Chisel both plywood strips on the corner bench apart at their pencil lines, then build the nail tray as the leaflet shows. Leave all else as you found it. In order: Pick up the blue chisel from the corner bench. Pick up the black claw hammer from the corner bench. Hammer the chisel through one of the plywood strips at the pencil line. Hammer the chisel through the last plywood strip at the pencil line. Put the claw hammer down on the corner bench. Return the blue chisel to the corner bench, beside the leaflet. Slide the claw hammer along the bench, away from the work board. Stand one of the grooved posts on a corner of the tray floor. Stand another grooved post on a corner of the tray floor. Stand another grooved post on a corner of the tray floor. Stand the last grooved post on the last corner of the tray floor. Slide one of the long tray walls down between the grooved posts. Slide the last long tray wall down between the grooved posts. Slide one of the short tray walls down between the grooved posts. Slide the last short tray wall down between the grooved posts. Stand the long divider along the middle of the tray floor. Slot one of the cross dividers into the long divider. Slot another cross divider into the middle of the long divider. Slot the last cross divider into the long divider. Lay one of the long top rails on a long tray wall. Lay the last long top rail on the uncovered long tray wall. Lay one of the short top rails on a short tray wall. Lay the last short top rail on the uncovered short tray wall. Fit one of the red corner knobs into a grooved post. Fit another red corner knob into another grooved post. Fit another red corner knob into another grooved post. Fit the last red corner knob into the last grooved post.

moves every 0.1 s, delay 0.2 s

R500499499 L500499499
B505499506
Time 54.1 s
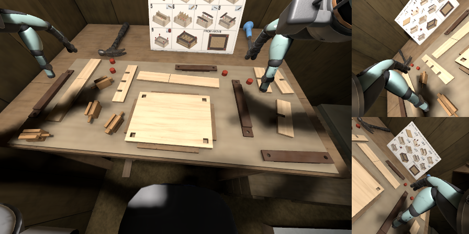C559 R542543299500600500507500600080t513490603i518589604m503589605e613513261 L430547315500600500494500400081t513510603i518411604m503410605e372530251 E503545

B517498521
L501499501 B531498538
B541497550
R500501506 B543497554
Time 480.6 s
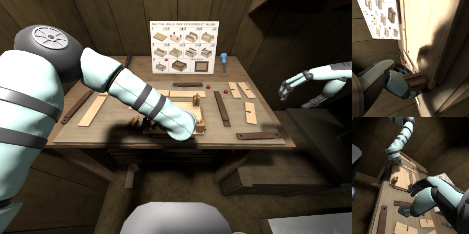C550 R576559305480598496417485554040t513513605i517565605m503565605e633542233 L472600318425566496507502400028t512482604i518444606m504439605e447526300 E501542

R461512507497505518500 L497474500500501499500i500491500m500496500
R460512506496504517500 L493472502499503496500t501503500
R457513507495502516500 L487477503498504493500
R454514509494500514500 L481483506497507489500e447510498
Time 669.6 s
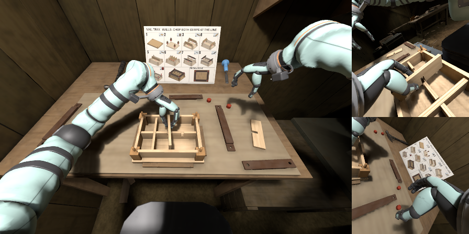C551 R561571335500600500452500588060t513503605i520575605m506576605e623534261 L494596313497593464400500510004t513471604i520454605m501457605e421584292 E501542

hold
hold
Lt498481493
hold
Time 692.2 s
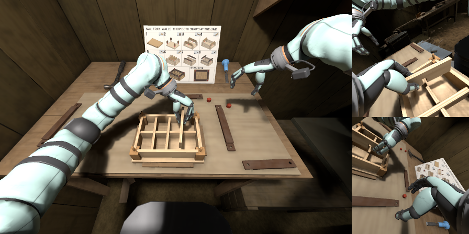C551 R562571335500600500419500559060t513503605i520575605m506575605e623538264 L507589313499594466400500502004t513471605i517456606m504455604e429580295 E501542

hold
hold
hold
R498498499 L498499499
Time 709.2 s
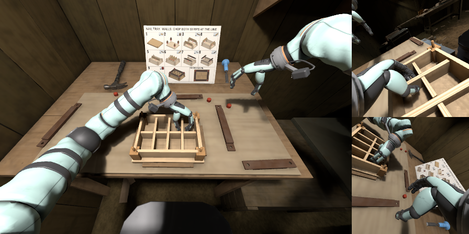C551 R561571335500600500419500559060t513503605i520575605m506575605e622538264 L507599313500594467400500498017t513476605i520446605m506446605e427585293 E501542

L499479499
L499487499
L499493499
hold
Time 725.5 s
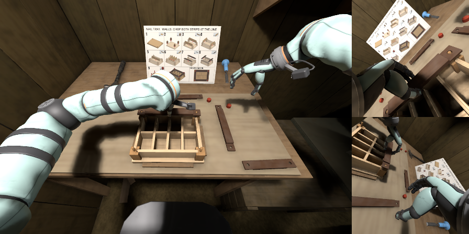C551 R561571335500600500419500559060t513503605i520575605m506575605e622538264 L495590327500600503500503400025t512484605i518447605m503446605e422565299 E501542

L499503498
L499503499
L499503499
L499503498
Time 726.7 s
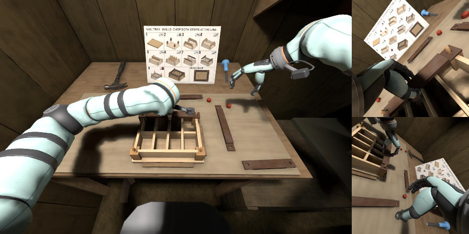C551 R561571335500600500419500559060t513503605i520575605m506575605e622538264 L494594327500600503500503400025t512484605i518447605m503446605e422569298 E501542

Rt500495500i499507500m499505500
Rt500490500i498511500m499509501
Rt500488499i498511499m498512500
Rm499510500
hold
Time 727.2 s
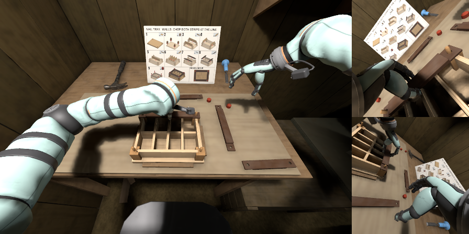C551 R561571335500600500419500559075t513496605i519585605m505582606e622538264 L494594327500600503500503400025t512484605i518447605m503446605e422569298 E501542

Lt502481496m501505499
hold
R499499499t500507501i500498500m500497500 Lt502485497i499510497m501504499
R498503497500498500500t500512501i500492500m500492500 Lt500495499i499503499m500502499
R497508495500494500500t500515501i500489500m500488500 Lt500501500i500499500m499500499
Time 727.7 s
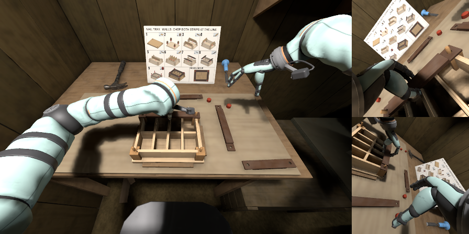C551 R561571335500600500419500559080t513493604i518585606m504588605e622538264 L494594327500600503500503400025t513484605i518447606m504446605e422569298 E501542

R495517493500489500500t500512500m500488500 Lt500501500i500499500m499499500
R493525491500486500500t500506500i500491499m500488500 Lt500502500i500498500m499498500
R492529489500484500500t500506500i500495500m500490500 L499494499t500502500i500498500m500497500
R492531488500482500500i500494500m499495500 L498487498t500505500i500493500m500492500
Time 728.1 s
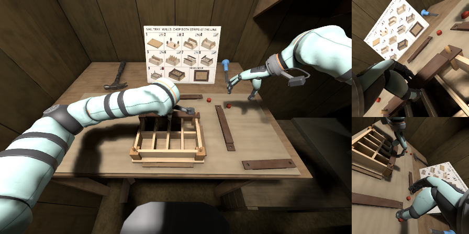C551 R560579333500600500411500546056t513506605i518574605m504575605e623542264 L494594327500600503499503400029t513486605i518445606m503444605e422569298 E501542

R492532488500482500500t500504500i500498500m499500500 L491480497500502500500t500505500i500490500m500491500
R492532488501482500500t500510499i500494500m500499499 L481477497500505500500t500502500
R492530489501482499500t500502500i500498500m500498500 L466479495500508500500t500498500e468499489
R492527489500484499500t500499500i500499500m500498500 L455483493499510500500e458506481
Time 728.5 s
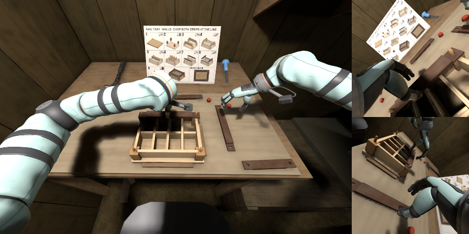C551 R556594328499600500402499520046t513511604i518569605m503571605e622551266 L490587327500600503496503400042t512490605i518436606m503436605e417565298 E501542

R493520492500489500500i500502500 L449485493499512500500e454509474
R496512495500493500500 L448486493499513500500e454509469
R499505496i500501500 L448486492499512501500t500499500e457508466
R500500498500499500500t500499500 L448486492499512501500e461507463
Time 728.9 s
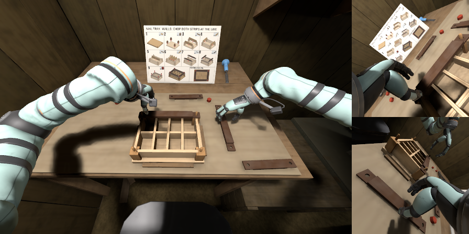C551 R555603325500600500400500502045t513511604i518568605m503569605e621557268 L470580324501600502478502402041t513488605i518434606m503435605e398567287 E501542

L448486492499513501500e465507462
L448487493499513501500e470506463
L449488494499512500500e477505466
L453488494499510500500e482504470
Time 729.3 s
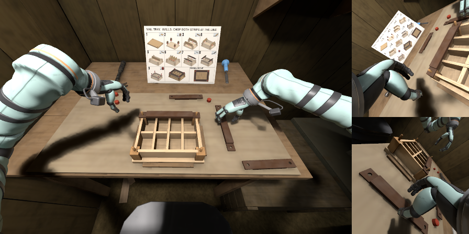C551 R555604325499600500400499501046t513510604i518569605m503569605e621557268 L448575321500600501460501408040t513487605i518434606m503435605e382570271 E501542

L466491495499508501500e489502481
L479494497499505501500
L490496498
hold
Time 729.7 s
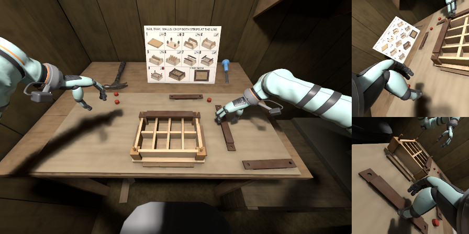C551 R555604325500600500400500501046t513510604i518569605m503569605e621557268 L432571320500600500449500414040t513487605i518434606m503435605e376571261 E501542

hold
hold
hold
hold
R501499499 L500499499
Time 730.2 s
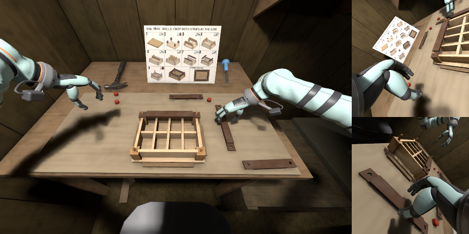C551 R555604325500600500400500501046t513510604i518569605m503569605e621557268 L432571319500600500449500414040t513487605i518434606m503435605e376571260 E501542

hold
L501499499
hold
hold
R501507499
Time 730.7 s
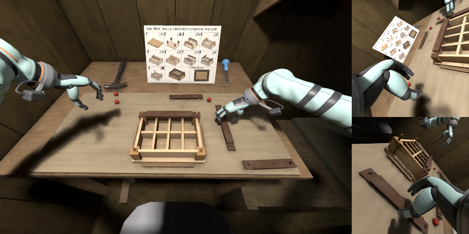C551 R555604325500600500400500501046t513510604i518569605m503569605e621557268 L432571320500600500449500414040t513487605i518434606m503435605e376571260 E501542

R501516499
R500516499
R500511499500500499500
R501506499
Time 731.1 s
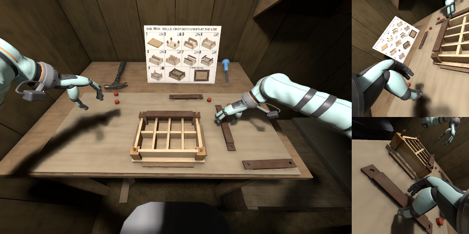C551 R555610325500600500400500501046t513510604i518569605m503569605e620560268 L432571320500600500449500414040t513487605i518434606m503435605e376571260 E501542

R500501499500500500500
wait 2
Rt500503500i500497500m500497500
Rt500505500i500495500m500495500
Ri500495500
Rt500505500i500495500m500495500
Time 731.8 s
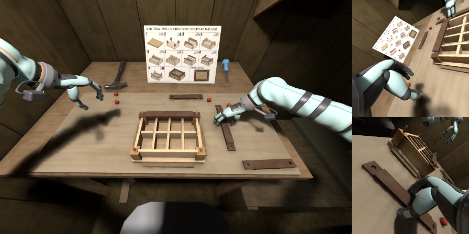C551 R555611325500600500400500501044t513511605i518567605m503568605e620561268 L432571320500600500449500414040t513487605i518434606m503435605e376571260 E501542

Rt500504500i500495500m500495500
Rt500504500i500495500m500495500
Rt500504500i500495500m500495500
Rt500504500i500495500m500495500
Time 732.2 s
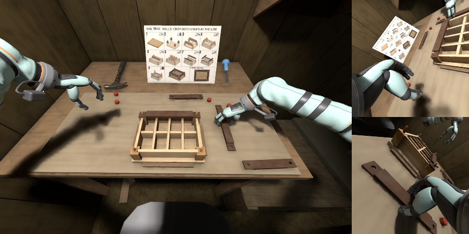C551 R555611325500600500400500501031t513517605i518561605m503561605e620561268 L432571320500600500449500414040t513487605i518434606m503435605e376571260 E501542

Rt500505500i500495500m500495500
Rt500501500i500499500m500499500
Rt500508498i500496499m500498499
Rt501514496i500492497m500496498
Rt501518495i499490497m500495498
